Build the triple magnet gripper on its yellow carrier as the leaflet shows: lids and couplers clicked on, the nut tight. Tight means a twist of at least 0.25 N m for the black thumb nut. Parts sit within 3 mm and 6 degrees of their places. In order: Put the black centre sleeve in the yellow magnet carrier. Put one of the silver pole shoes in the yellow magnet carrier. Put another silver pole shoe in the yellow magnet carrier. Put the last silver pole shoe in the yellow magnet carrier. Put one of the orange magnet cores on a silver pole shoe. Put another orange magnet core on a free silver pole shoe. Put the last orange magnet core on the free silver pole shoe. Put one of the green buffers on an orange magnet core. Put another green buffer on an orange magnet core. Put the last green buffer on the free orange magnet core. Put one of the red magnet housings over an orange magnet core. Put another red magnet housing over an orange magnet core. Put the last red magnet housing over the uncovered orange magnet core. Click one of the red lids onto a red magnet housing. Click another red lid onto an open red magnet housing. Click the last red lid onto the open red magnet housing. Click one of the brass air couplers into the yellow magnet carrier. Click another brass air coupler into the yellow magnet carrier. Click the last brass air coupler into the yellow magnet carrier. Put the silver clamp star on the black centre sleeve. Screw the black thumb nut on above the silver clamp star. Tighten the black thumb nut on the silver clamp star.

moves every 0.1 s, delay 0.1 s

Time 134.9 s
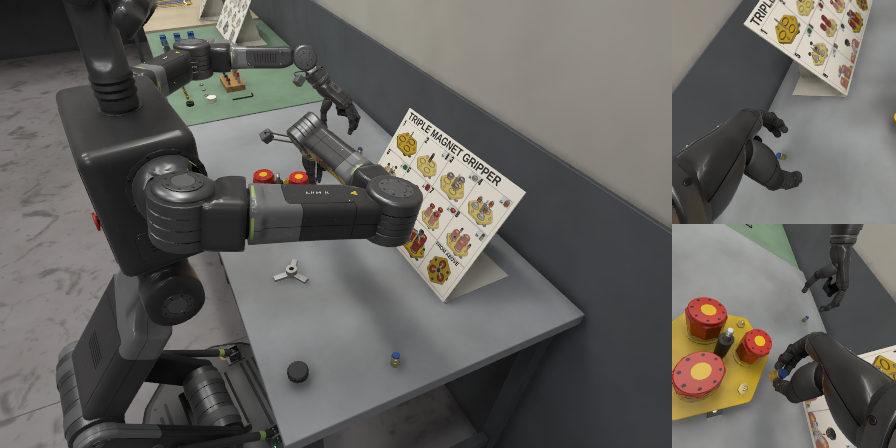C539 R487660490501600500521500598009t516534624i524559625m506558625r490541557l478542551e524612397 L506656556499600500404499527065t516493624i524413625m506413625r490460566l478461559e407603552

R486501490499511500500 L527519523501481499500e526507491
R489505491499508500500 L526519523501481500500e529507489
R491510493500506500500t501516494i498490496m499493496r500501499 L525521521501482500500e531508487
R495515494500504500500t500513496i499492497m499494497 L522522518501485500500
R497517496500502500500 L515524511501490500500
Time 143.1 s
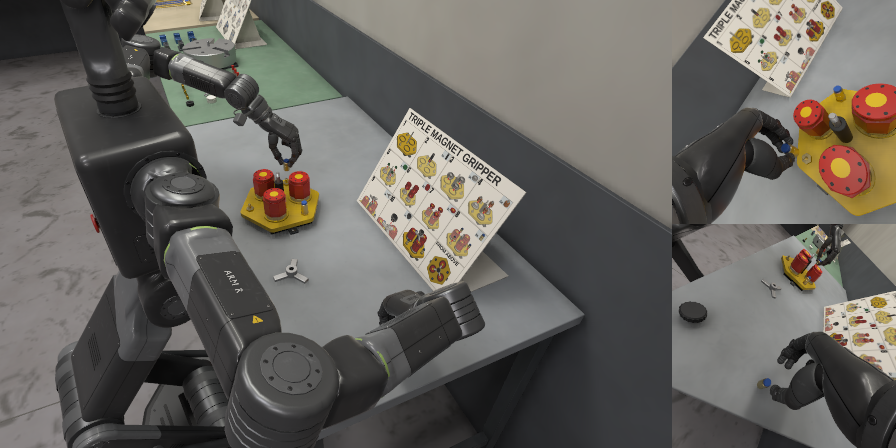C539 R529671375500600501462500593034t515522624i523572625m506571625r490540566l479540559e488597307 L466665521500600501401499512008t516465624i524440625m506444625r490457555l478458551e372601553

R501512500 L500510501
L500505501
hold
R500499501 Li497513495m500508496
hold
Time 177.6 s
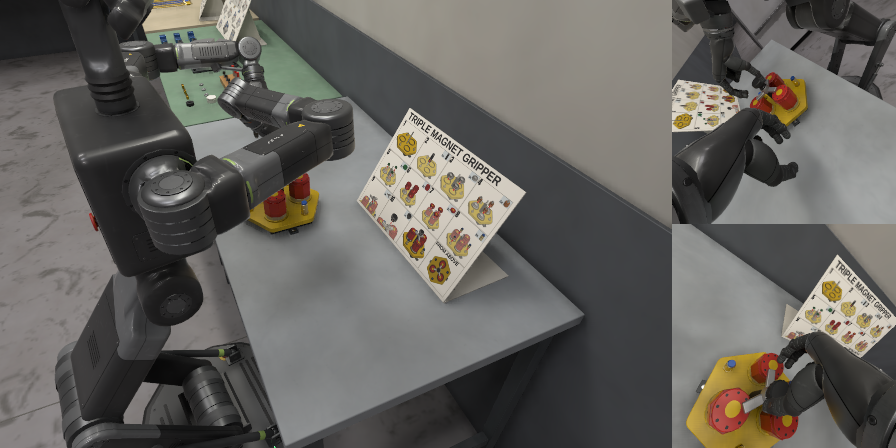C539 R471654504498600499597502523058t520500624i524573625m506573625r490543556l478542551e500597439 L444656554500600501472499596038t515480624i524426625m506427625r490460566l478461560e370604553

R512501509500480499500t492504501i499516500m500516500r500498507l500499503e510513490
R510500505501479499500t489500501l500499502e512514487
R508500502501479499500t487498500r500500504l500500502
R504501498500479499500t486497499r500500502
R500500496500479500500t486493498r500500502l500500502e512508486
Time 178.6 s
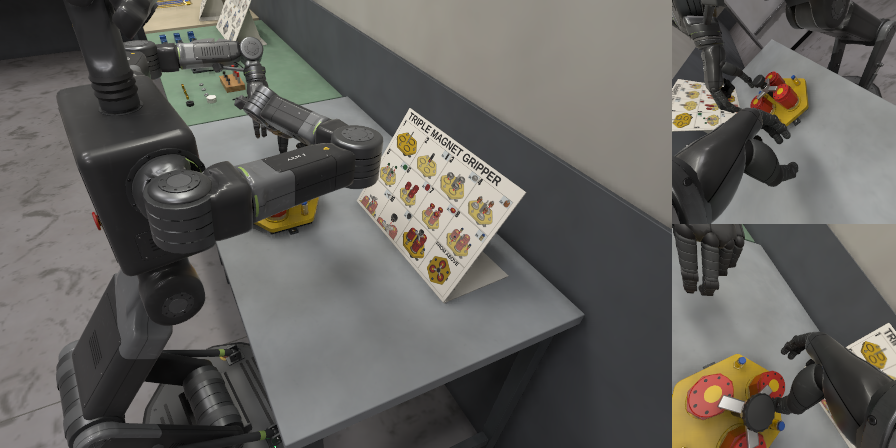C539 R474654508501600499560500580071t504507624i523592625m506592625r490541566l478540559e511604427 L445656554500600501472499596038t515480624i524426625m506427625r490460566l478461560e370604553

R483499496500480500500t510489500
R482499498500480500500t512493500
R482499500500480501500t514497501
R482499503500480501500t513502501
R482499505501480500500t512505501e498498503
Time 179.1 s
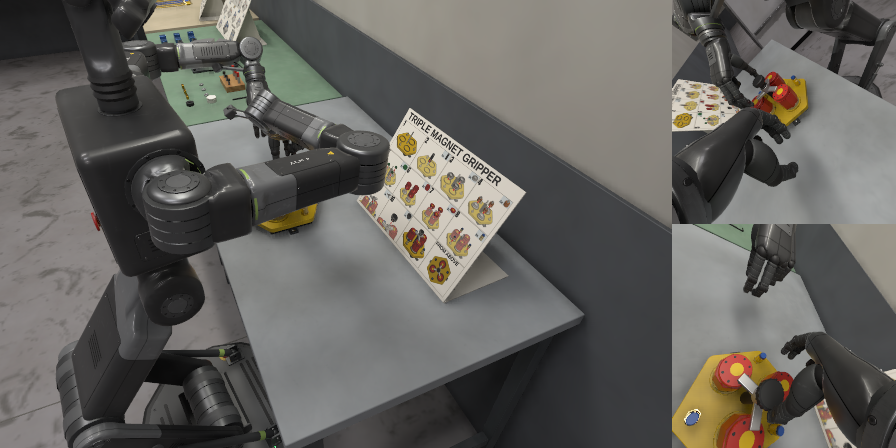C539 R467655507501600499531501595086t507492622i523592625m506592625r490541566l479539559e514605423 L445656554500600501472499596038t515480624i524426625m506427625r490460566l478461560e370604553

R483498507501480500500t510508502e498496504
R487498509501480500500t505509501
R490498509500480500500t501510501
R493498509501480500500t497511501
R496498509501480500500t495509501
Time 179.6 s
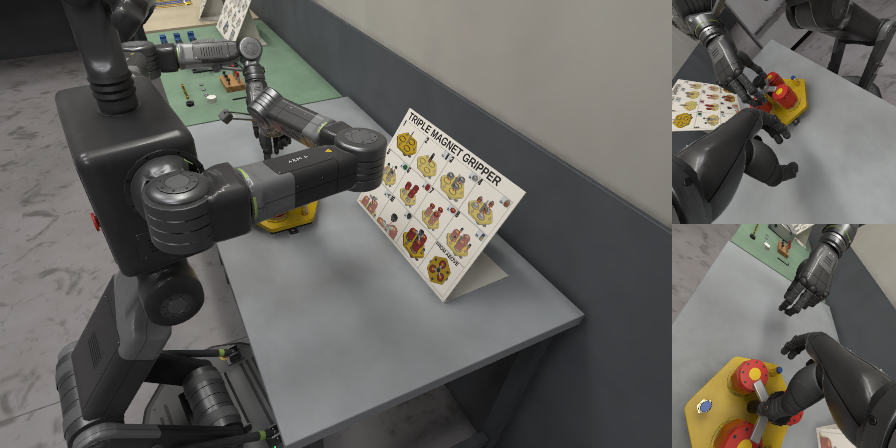C539 R458655510501600499492501600082t524496624i523592625m506592625r490541566l479539559e513604425 L444656554500600501472500596038t515480624i524426625m506427625r490460566l478461560e370604553

R499499507501480500500t493507501
R501499504500480500500t491505501
R503500501500479500500t489502501
R505500497501479500500t487498500
R506500493501479500500t485494499
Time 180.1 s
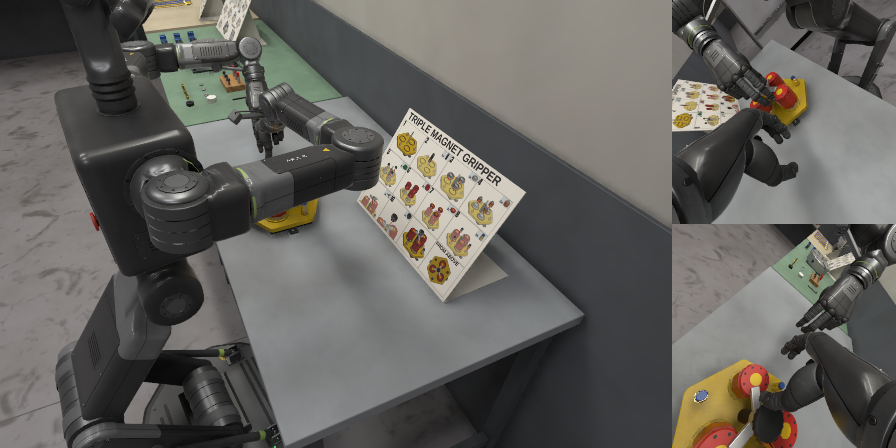C539 R456654513501600499459501591068t526509625i523592625m506592625r490541566l479539559e512605426 L444656554500600501472499596038t515480624i524426625m506427625r490460566l478461560e370604553

R507501488500479500500t484489499
R506501485500479500500t486483498
R504501483500479500500t493477498
R500501482500479500500t501476498
R496500482500480500500t506481498e499504500
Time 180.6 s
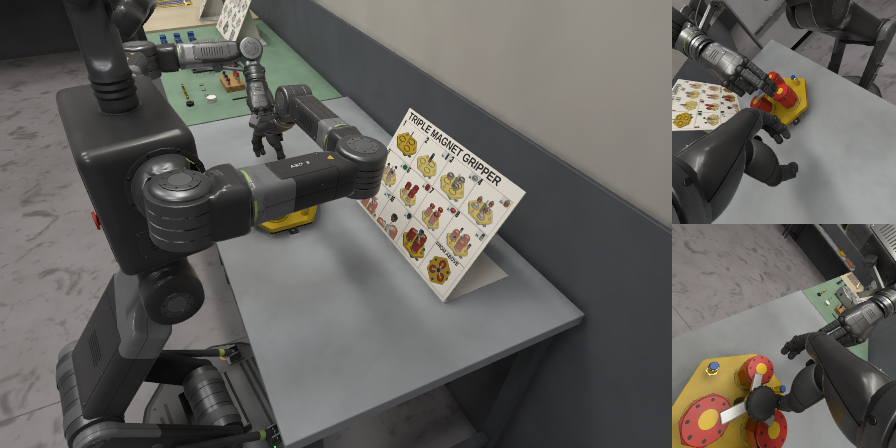C539 R457654508501600500429500571069t502508623i523592625m506592625r490541566l479539559e513609424 L445656555500600500472500596038t515480624i524426625m506427625r490460566l478461560e370604553

R493499483500480500500t510489499
R492498485500480500500t510497500
R490499486500481500500t509502501
R489499486500481500500t508505502
R488499487500480501500t506508502e493501509
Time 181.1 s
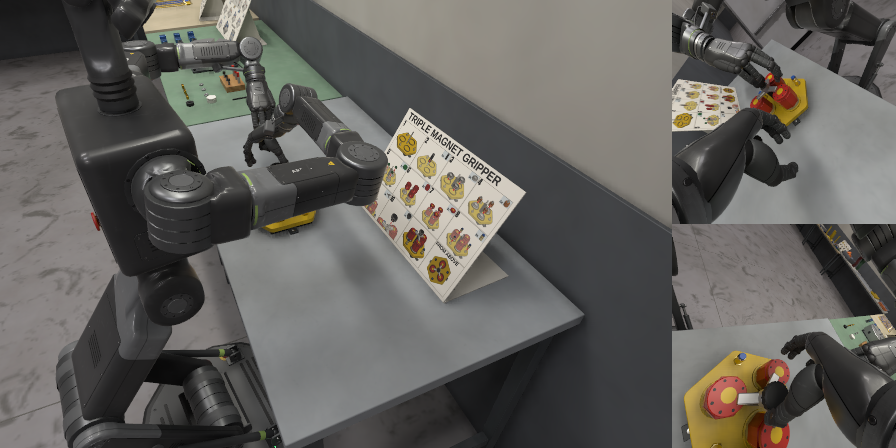C539 R455655500501600500409501541089t512489622i523592625m506592625r490541566l479539559e512611424 L445656554500600501472499596038t515480624i524426625m506427625r490460566l478461560e370604553

R487499491500480501500t504510502e491496513
R486499494500480500500t500511502e489496516
R487499498500480500500t496511501e486499518
R490500500500480500500t493511501e485501517
R495500502500480500500t491510501e484500517
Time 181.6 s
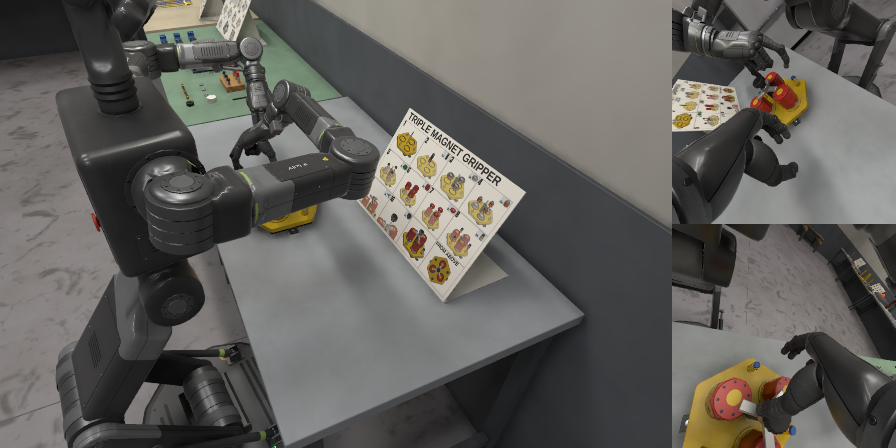C539 R449655495500600500400500507082t526495624i523592625m506592625r490541566l479539559e508611429 L445656554500600501472499596038t515480624i524426625m506427625r490460566l478461560e370604553

R499500502500479500500t489507501e484499517
R505500502500479500500t487501500
R509501501500479500500t484496499
R513501499501480500500t483491499e490493511
R516502498500480500500t486485499e491488510
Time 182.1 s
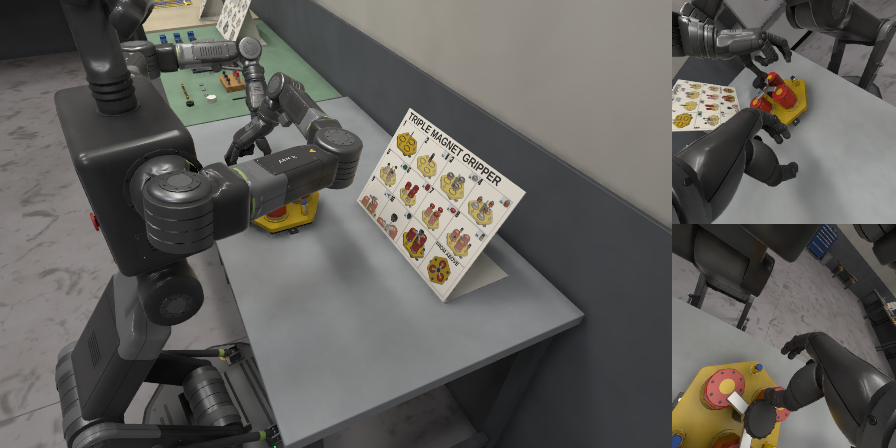C539 R448654495500600500404500472062t519515624i523592625m506592625r490541566l479539559e501610437 L444656554500600501472499596038t515480624i524426625m506427625r490460566l478461560e370604553

R518501496500480500500t493482499e492487509
R517501494500480500500t500481499e492492509
R516500492500481500500t505484499
R515500491500482499500t509489500
R513499495500489499500t512494501
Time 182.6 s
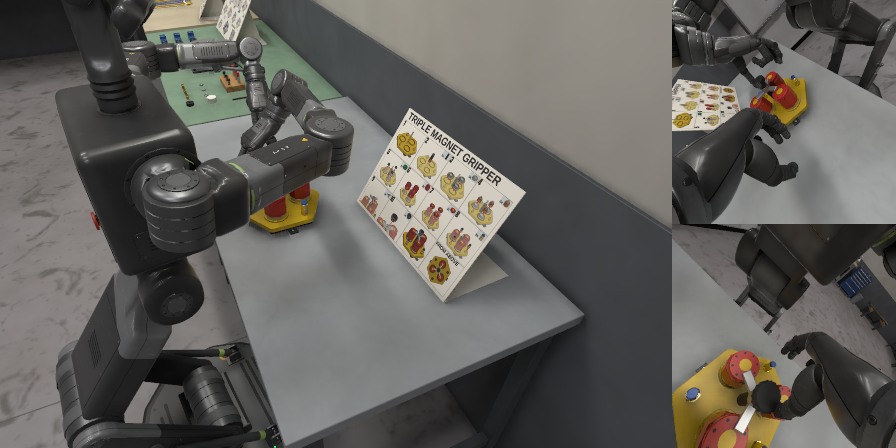C539 R455655494499600501420499440080t500497622i523592625m506592625r490541566l479539559e498606440 L445656554500600500472500596038t515480624i524426625m506427625r490460566l478461560e370604553

R510499501499496499500t514499501
R508499506t512503501
R507499507t505508501
R504499504t500508501
hold
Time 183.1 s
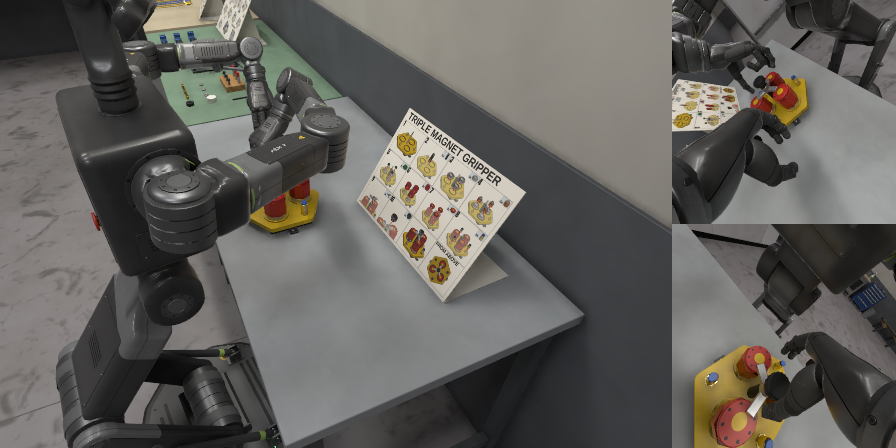C539 R461655495500600500427499432082t517495623i523592625m506592625r490541566l479539559e496605442 L445656554500600501472499596038t515480624i524426625m506427625r490460566l478461560e370604553

R500499499501500500500
hold
hold
hold
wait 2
R499499499
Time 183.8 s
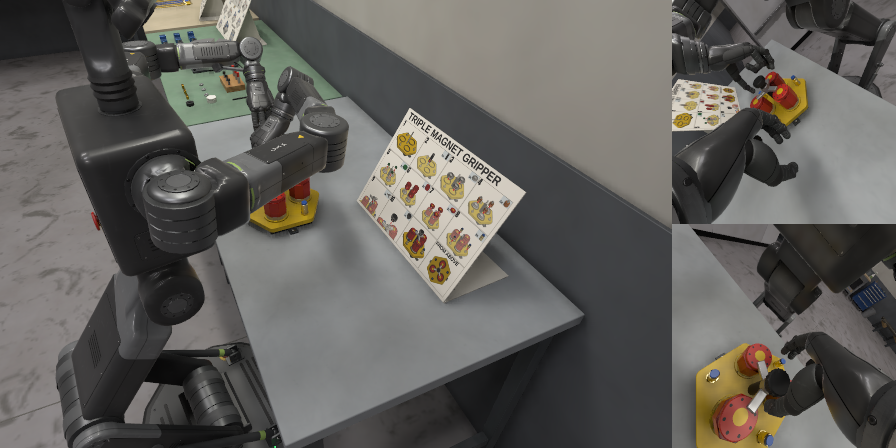C539 R461655495500600500427500432077t515501624i523592625m506592625r490541566l479539559e496605442 L445656554500600501472499596038t515480624i524426625m506427625r490460566l478461560e370604553

hold
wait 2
R495498493
R491498488
R493499485
R497499484t500503501
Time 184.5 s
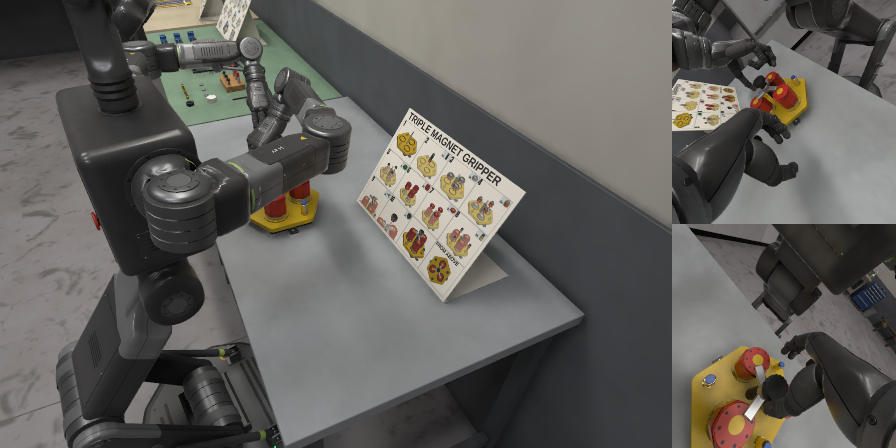C539 R459655493500600501427500432081t515497624i523592625m506592625r490541566l479539559e497605441 L445656554500600500472500596038t515480624i524426625m506427625r490460566l478461560e370604553

R497499483t501507501e509499493
R494499484t501510501
R490499486t499513501
R487499490t496515501
R485499495t493514501
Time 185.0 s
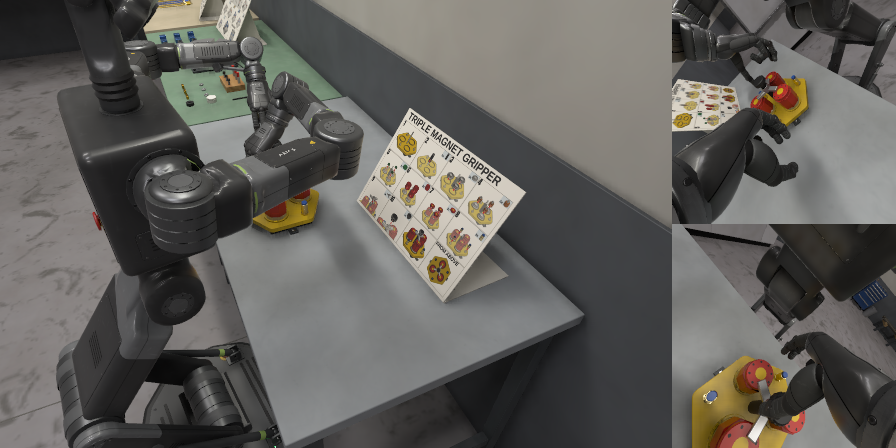C539 R459655487501600500426501433082t521495624i523592625m506592625r490541566l479539559e502606437 L445656554500600501472499596038t515480624i524426625m506427625r490460566l478461560e370604553

R484499500t490512501
R485500504t487507500
R488501508t485502500
R495501510t487495499
R501500511t491491499
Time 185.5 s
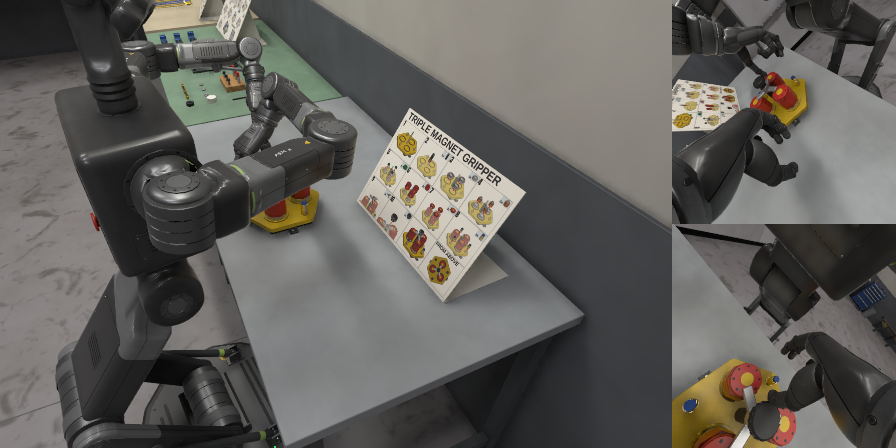C539 R452655488500600500426500432063t514514625i523592625m506592625r490541566l479539559e500607439 L444656554500600500472500596038t515480624i524426625m506427625r490460566l478461560e370604553

R506500510t495488499
R509500509t499486499
R512500507t503484499
R513499504t507483500
R514499499t510485500
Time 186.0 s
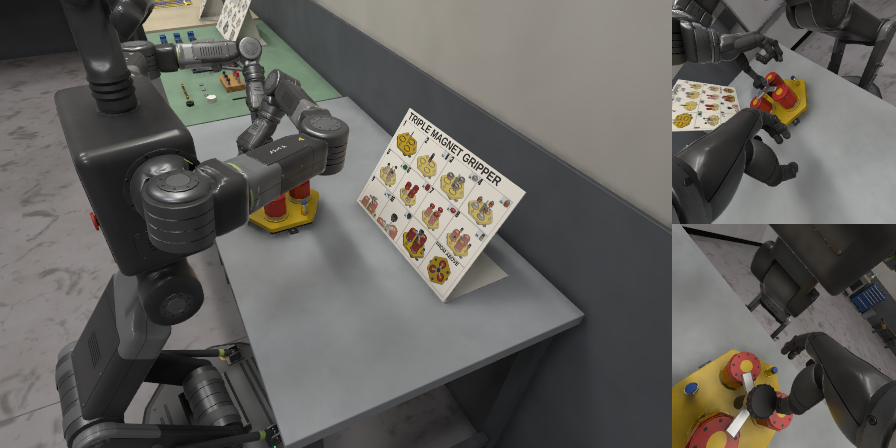C539 R454655493499600500427500431071t502506623i523592625m506592625r490541566l479539559e496606442 L444656554500600501472499596038t515480624i524426625m506427625r490460566l478461560e370604553

R513499496t514489500
R512499498t517496501
R510498502t516502501
R509498505t512505501e494495506
R507498507t501507501e493494506
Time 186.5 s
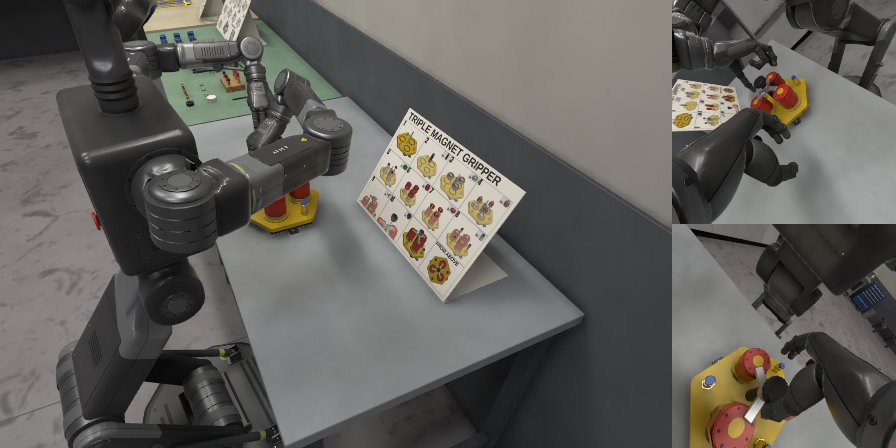C539 R460655493499600500427500432084t519494623i523592625m506592625r490540566l479539559e497606441 L445656554500600501472499596038t515480624i524426625m506427625r490460566l478461560e370604553

R504499504t496506501
Rt494505501
hold
hold
R500499499
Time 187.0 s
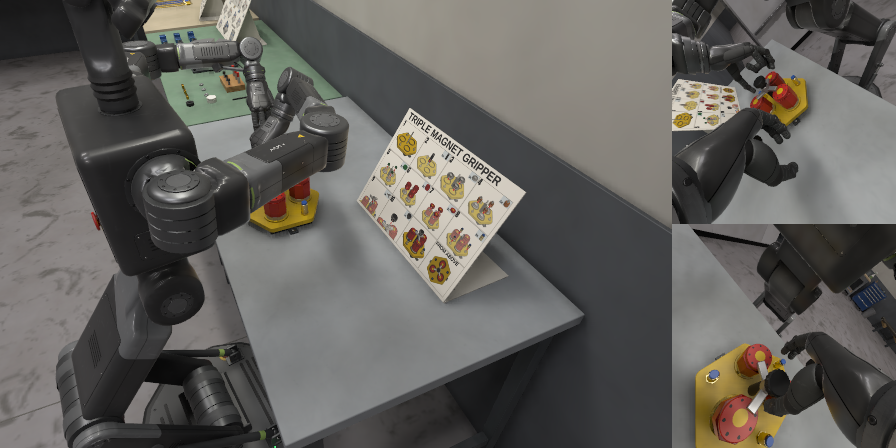C539 R461655495500600500427500432077t516501625i523592625m506592625r490541566l479539559e496605442 L445656554500600500472500596038t515480624i524426625m506427625r490460566l478461560e370604553

hold
hold
R502499501t500504500i500495500m500495500
R505499503t500510500i500489500m500489500
R506499504t500511500i500488500m500488500
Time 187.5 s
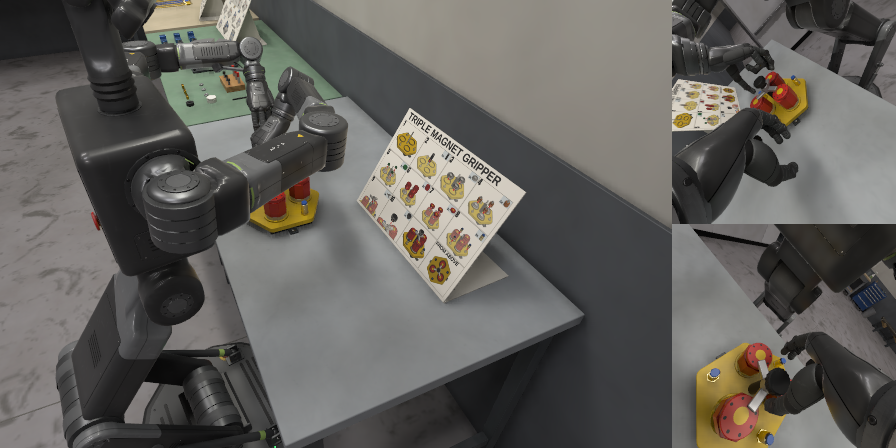C539 R462655496500600500427500432071t515503625i523590625m506590626r490541566l479539559e496605443 L445656554500600501472499596038t515480624i524426625m506427625r490460566l478461560e370604553

R505498504t500510500i500488500m500488500
R503498502t500510500i500488500m500488500
R501499500500501500500t500509500i500488500m500488500
R500499499500507500500t500509500i500488500m500487500
R500499498500515500500t500510500i500499500m500494500
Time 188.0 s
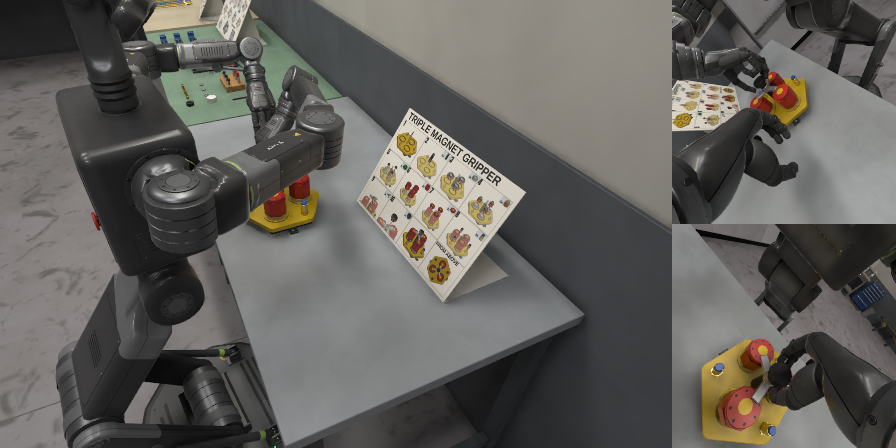C539 R464655498500600500426500433037t515519625i524571626m506571626r490541566l479539559e494604444 L445656554500600501472499596038t515480624i524426625m506427625r490460566l478461560e370604553

R501499499501526500500i500501499m500501499
R501500499500534500500t501515496i499490497m500491496r500500499l500500499e525504478
R500500499500538500500t503528490i498481495m499482492r500500497l500500497
R499499498500539500500t505539483i497474492m499475489
R500499499501539500500i496476492m499477490r500500497e526501470
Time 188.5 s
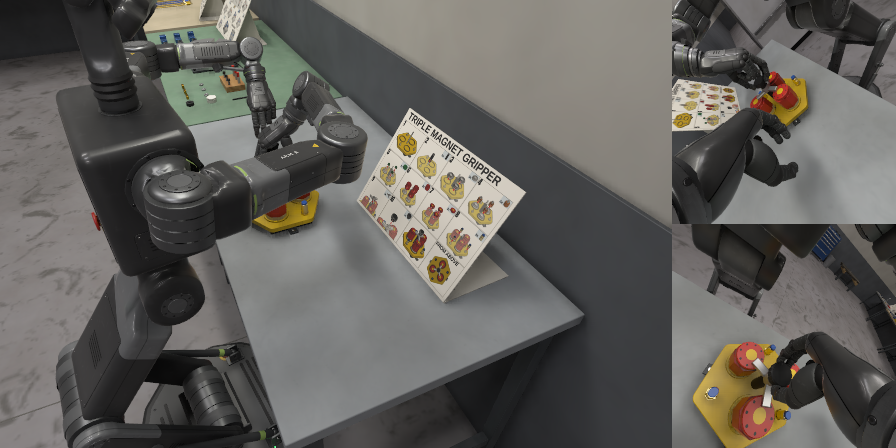C539 R463655498500600500404500473032t514523624i525570625m506570626r490540565l479539558e504606435 L445656554500600500472500596038t515480624i524426625m506427625r490460566l478461560e370604553

R501498499501540500500t506540483r500500497l501501498
R501498499501539500500m499478491l501501498
R501499499501539500500r500500497l501501498
R500499499500539500500l500500498e515483478
R501499499500539500500r500501497l500500498
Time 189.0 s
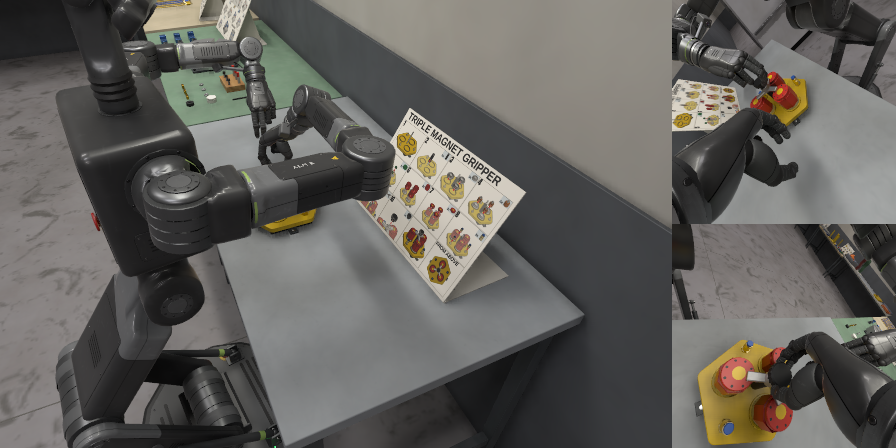C539 R463655498501600500412501548031t515522624i524568625m506568625r490540560l479541554e516606420 L445656554500600501472499596038t515480624i524426625m506427625r490460566l478461560e370604553

R501499499500539500500
R500499498501539500500r500501498l500501498e505480491
R500499498500539499500e501489498
R501499499500540500500t508540483r500501498
R501499499500541500500
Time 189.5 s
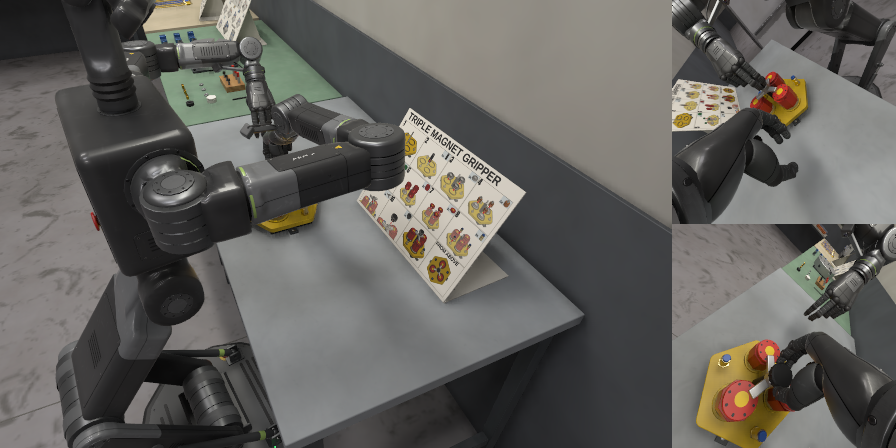C539 R463655499501600500456501590031t511523624i524568625m506569626r490541557l478541551e520596414 L445656554500600501472499596038t515480624i524426625m506427625r490460566l478461560e370604553

R502498499500539500500t513541483m499477490r499501499
R502498499500530499500
R503498499500522499500t518541483i496479493m498476489
R500499498500499500500
R501499498t521541483m497475489r500501500
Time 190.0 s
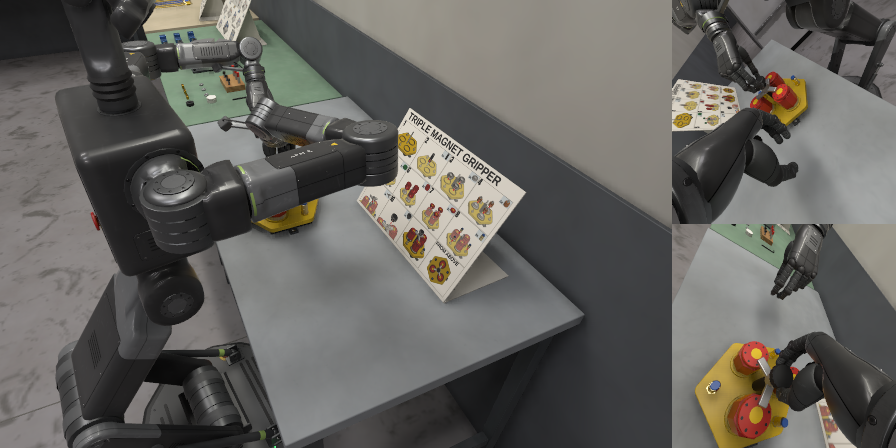C539 R462655500500600500510500600030t505523623i525566625m508569626r490542556l478541551e518597418 L445656554500600500472500596038t515480624i524426625m506427625r490460566l478461560e370604553

hold
hold
Rt520542482
Rt518539485i496481493m497478490
Rt509518496i498491498m498489497
R500498498t499500500i500501500m501500500
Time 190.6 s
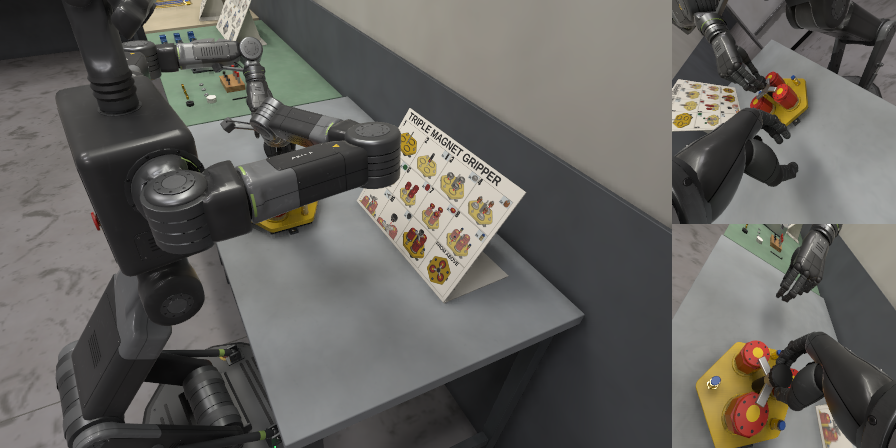C539 R463655499500600500502500600031t508522624i525567625m508569626r490543556l478541551e518597417 L445656554500600501472499596038t515480624i524426625m506427625r490460566l478461560e370604553

Rt500499500m501501500
Rt501498500i500502500m501501500
Rt501498500i499501500m500501500
R499498499t501497500i499503500m500503500
R499495499t504493500i499509499m499508499r500498503l500500503
R500491498t505493500i499511499m498510498r500497504l500499503
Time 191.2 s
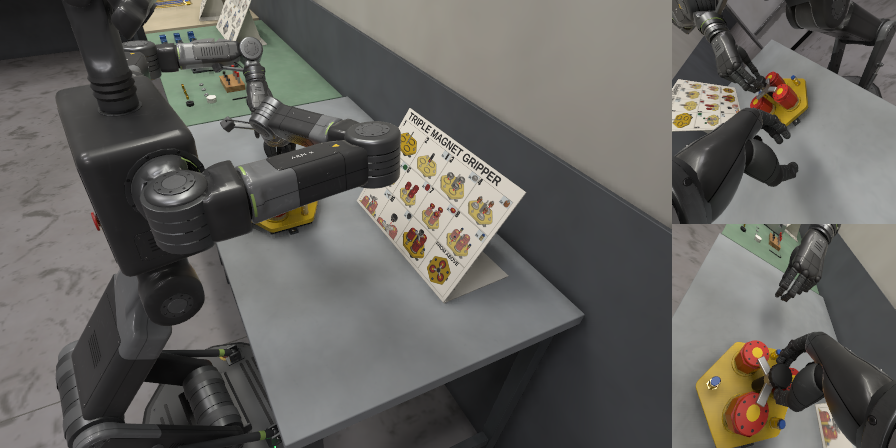C539 R463655499500600500503500600038t508519624i525571626m509573626r490543556l478541551e518597417 L445656554500600501472499596038t515480624i524426625m506427625r490460566l478461560e370604553

R503484493500498500500t505496500i500507499m498505499r500498507l501498506
R507476486500495500500i500502500
R513473475500491500500t502501500m499498500r500500504l500500503e512480472
R518476463500487500500m499499500r500500502l500500502e516483458
R522482455500484500500r500500502e517490447
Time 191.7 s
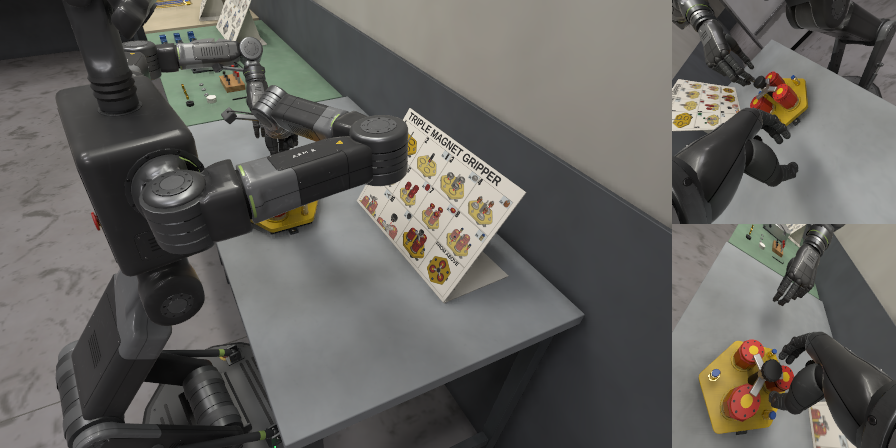C539 R465646494500600500496500600052t514513624i524580625m507580625r490540564l479540557e521591410 L445656554500600500472500596038t515480624i524426625m506427625r490460566l478461560e370604553

R524488452500483500500e515495441
R524494451500482500500l500500501e511498439
R523499451499482501500e506506442
R524502450499482500500e502509441
R524506451499482500500e498512444
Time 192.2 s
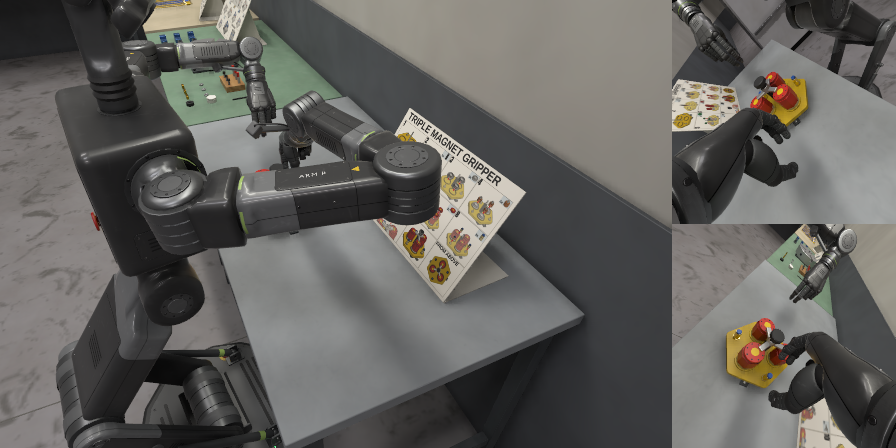C539 R476641473501600501470500595051t514514624i524580625m506580625r490540566l478539559e527589380 L445656554500600501472499596038t515480624i524426625m506427625r490460566l478461560e370604553

R524508451499482500500
R523511451499483500500
R522514453499483500500
R521516457499484501500
R518518465500487501500
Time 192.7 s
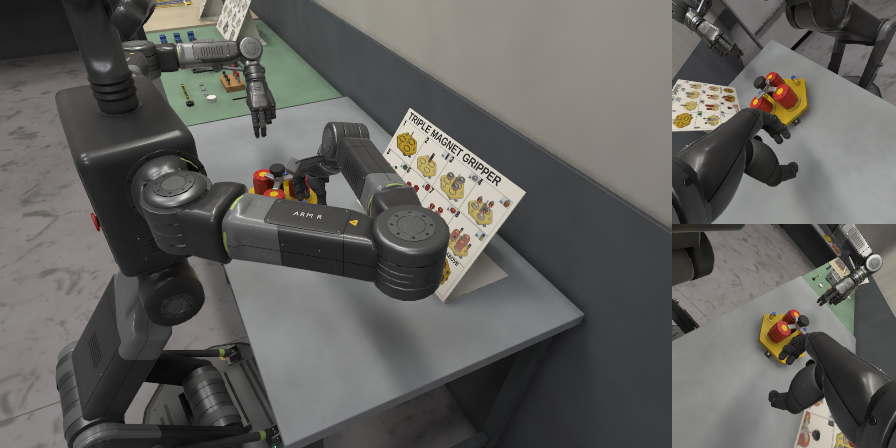C539 R489646445501600500440501580051t514514624i524580625m506580625r490540566l478540559e524596352 L445656554500600501472499596038t515480624i524426625m506427625r490460566l478461560e370604553

R514520473500491500500
R508517483499494500500
R504513492
R501507498
hold
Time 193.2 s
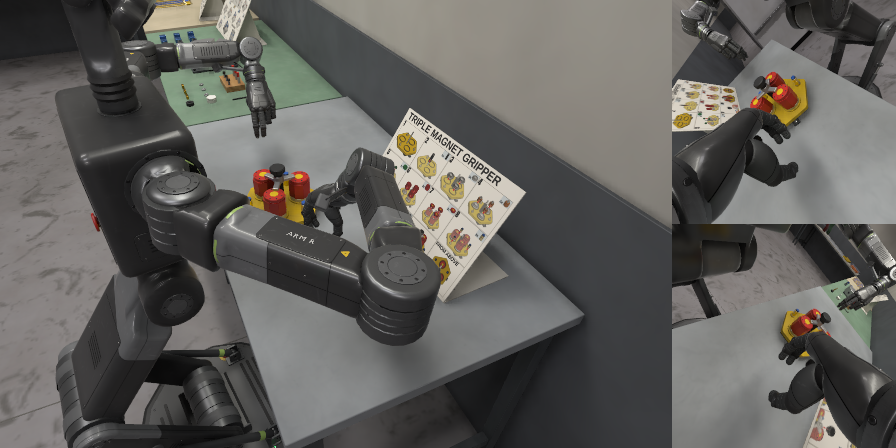C539 R495655433500600500429500570051t514514624i524580625m506580625r490540566l478540559e520601342 L445656554500600501472499596038t515480624i524426625m506427625r490460566l478461560e370604553

R500500499
hold
hold
hold
hold
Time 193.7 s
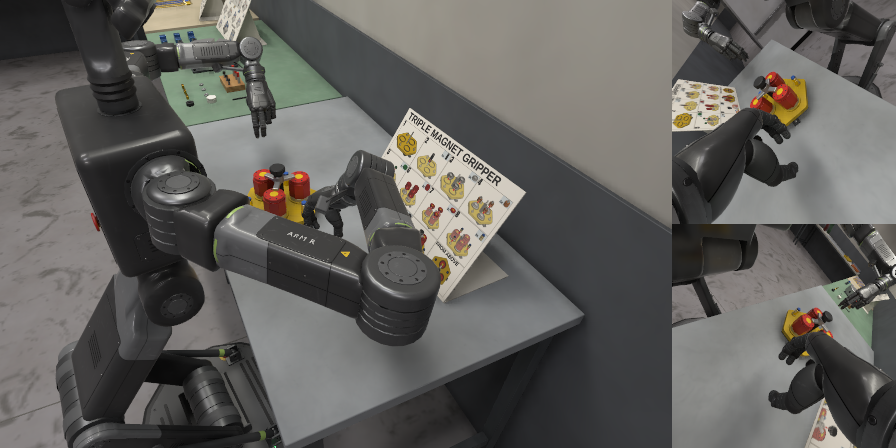C539 R495655433500600500429500570051t514514624i524580625m506580625r490540566l478540559e520601342 L445656554500600501472499596038t515480624i524426625m506427625r490460566l478461560e370604553

hold
hold
hold
hold
hold
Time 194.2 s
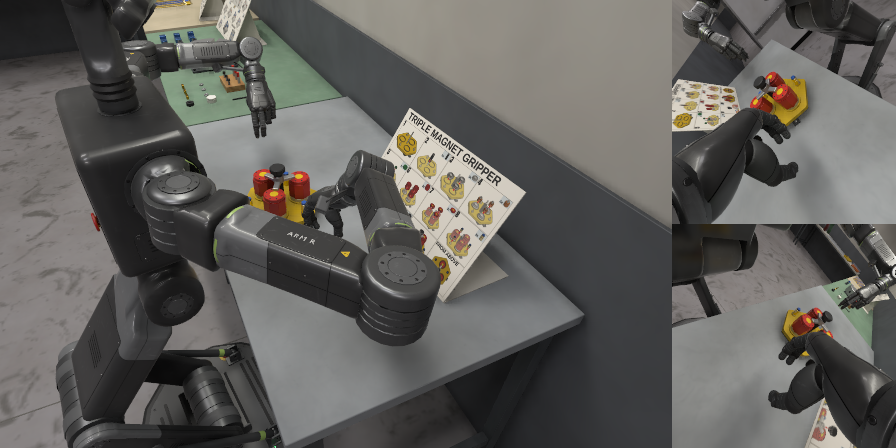C539 R495655433500600500429500570051t514514624i524580625m506580625r490540566l478540559e520601342 L445656554500600501472499596038t515480624i524426625m506427625r490460566l478461560e370604553

done
